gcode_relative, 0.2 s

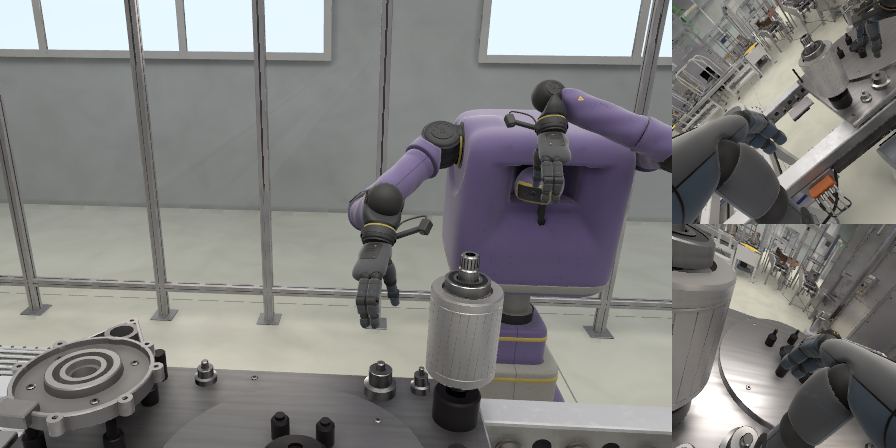R 666 -411 1065, 17 17 -97, 90 -44 8, 83, tips 17 -11 104, 26 92 107, 7 92 107. L 406 -83 1218, 0 0 -100, -100 0 0, 83, tips 17 11 104, 26 -92 107, 7 -92 107. Camera 1540 -441 1532, -94 -6 -34, -6 100 1

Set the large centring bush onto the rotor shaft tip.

T1 G91 G1 X-0.4 Y0.5 Z-32.3
